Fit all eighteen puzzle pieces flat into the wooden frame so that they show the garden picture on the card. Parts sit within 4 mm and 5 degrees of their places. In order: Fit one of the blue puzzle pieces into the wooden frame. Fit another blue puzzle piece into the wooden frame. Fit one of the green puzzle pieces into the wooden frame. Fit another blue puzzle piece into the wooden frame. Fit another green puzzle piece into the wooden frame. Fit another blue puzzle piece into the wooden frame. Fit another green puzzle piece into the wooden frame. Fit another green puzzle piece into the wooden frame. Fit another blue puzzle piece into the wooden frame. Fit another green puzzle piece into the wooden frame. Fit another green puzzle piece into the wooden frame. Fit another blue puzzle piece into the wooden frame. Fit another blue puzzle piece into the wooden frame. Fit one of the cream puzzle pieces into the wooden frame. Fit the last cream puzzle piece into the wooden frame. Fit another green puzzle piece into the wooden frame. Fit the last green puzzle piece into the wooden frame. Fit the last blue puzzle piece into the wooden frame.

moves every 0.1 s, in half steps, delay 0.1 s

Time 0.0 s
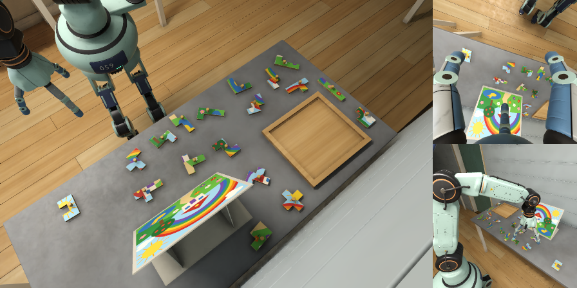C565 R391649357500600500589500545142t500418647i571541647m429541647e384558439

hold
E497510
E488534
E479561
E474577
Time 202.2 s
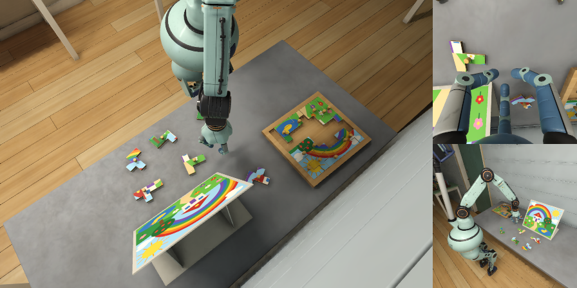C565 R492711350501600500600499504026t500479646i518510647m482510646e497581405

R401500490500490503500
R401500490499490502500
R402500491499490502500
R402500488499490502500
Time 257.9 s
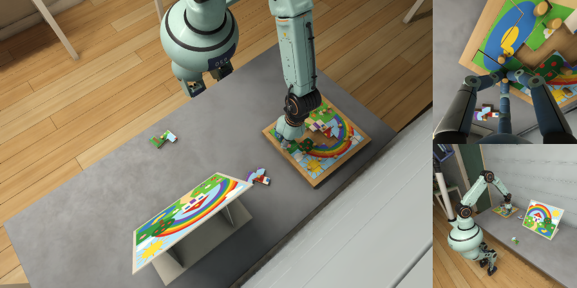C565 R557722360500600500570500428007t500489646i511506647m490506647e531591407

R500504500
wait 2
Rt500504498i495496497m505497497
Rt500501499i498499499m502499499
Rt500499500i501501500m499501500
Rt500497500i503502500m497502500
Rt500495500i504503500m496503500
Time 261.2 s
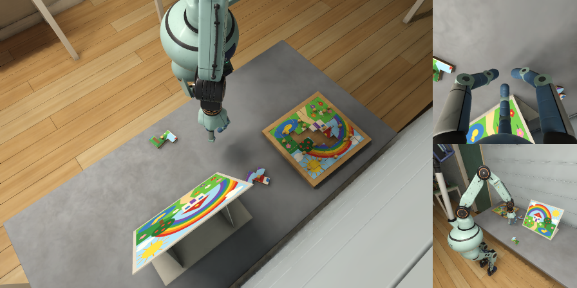C565 R488711364501600499579499439026t500479646i519511647m482511647e496575411

R397500504502494501500
R397502504500494503500
R401502503499492502500
R403502502499494502500
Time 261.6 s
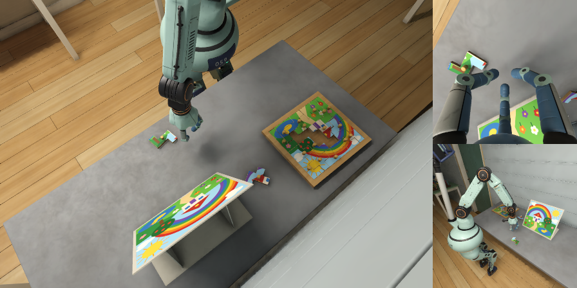C565 R466711365501600500582499443026t500479646i519511647m482511647e485576409

R405502503500494503500
R418504503500494503500
R435512504500496500500
R460522502500496500500
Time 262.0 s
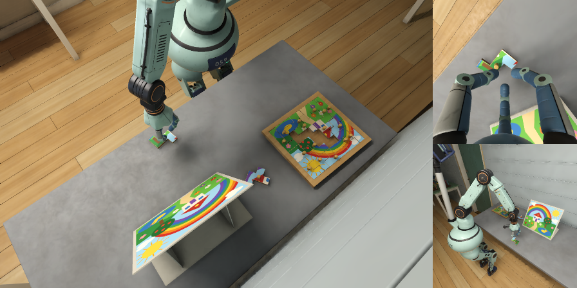C565 R448712365501600500585499447026t500479646i519511647m482511647e475579408

R482532501
R496526499
R500518500
R502508501499500502500
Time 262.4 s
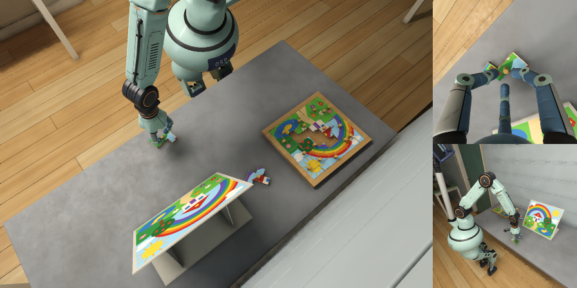C565 R445718365501600500585500448026t500479646i519511647m482511647e472583405

hold
hold
R502510497
R504518498
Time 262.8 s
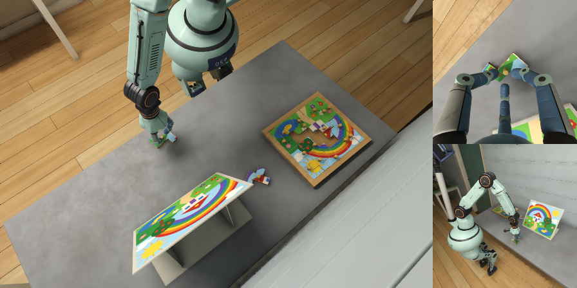C565 R446719365500600499585500448026t500479646i519511647m482511647e472583404

R503522500
R501522498
R500520500
R502514501
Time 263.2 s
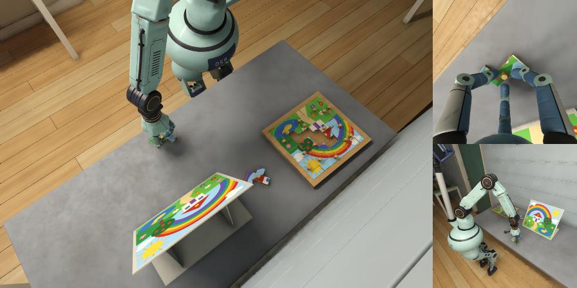C565 R446724365500600500585500448026t500479646i519511647m482511647e471586402

hold
R500502500
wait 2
Rt500505500i495497500m505497500
hold
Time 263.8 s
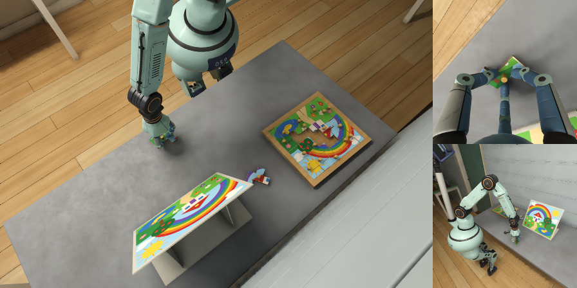C565 R446724365500600500585500448026t500479646i519511647m482511647e471587402

Rt500505500i495497500m505497500
Rt500505500i495497500m505497500
Rt500504500i495497500m505497500
Rt500505500i495497500m505497500
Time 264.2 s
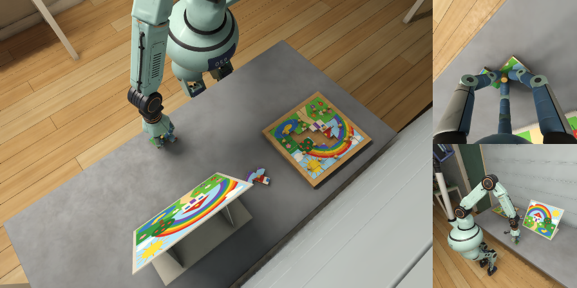C565 R446724365500600500585500448012t500486647i512507647m488507647e471587402

Rt500503500i499499499m505497499
Rt500502498i495497497m504498497
Rt500505497i491495495m508495495
Rt500504498i493497497m505497497
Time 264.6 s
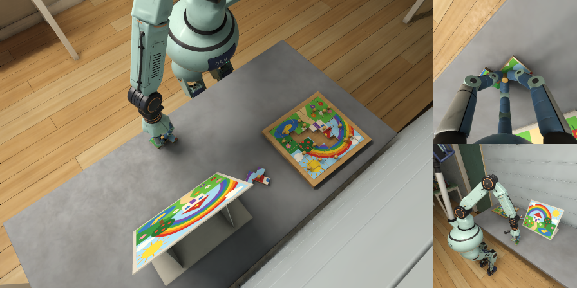C565 R446724365500600500585500448008t500487647i511506647m490506647e471587402

Ri494497497
Ri495497497
hold
hold
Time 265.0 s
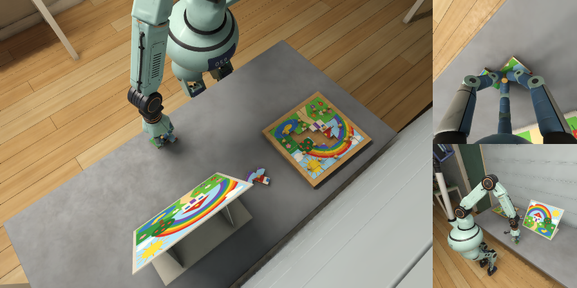C565 R446724365500600500585500448008t500488647i511506647m490506647e471587402

R500494500
R500488500
R499480502
R500470500
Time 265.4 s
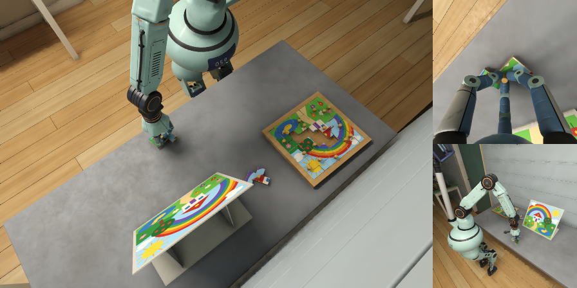C565 R446722365500600499585500448008t500488647i511506647m490506647e472585403

R504458501
R513452500
R536458500503504500500
R561470500
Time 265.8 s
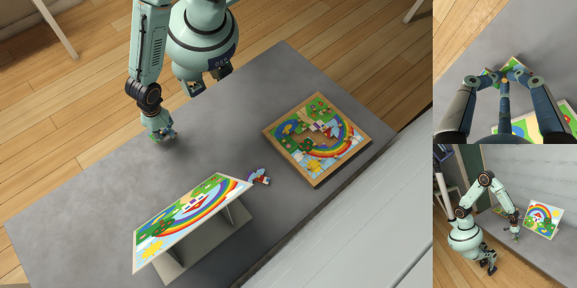C565 R450713365500600500585500447008t500488647i511506647m490506647e476579408

R582486499500504500500
R595496499500504500500
R597498501500504500500
R597498501498504499500
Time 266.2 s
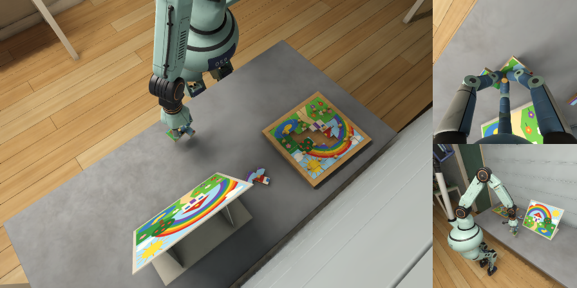C565 R469711365499600500583501444008t500488647i511506647m490506647e487575410

R600498500500504497500t500505497i494496497m506497496
R600500500501504498500m507496496
R601500499501504498500i493496496
R601498499500504497500
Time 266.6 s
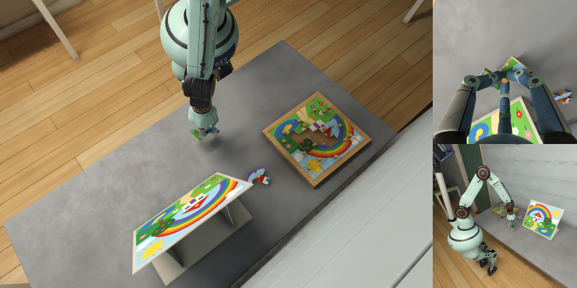C565 R491711365499600500581501442007t500488646i511506647m490506646e498574412

R602496500500504497500
R603498503500504500500i493496497
R602500504500504500500
R597500503500504497500
